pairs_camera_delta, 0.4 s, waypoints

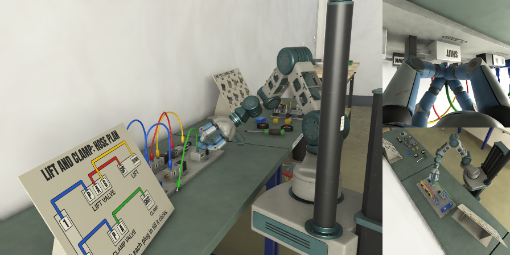R 41 74 1475, -79 61 4, -33 -38 -86, 6, tips 0 -11 151, 6 0 149, 0 14 153, -14 0 153. Base. Camera 521, -3 -97 -26

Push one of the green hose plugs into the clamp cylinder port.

position x=+0 y=+1 z=+0 rotation rx=-0.1 ry=+0.0 rz=-0.2 grip=-6 thumb thumb_x=+0 thumb_y=+11 thumb_z=-7 index index_x=-16 index_y=+0 index_z=-11 middle middle_x=+0 middle_y=-26 middle_z=-18 ring ring_x=+26 ring_y=+0 ring_z=-18 | base forward=+0 left=+0 turn_left=+0.0
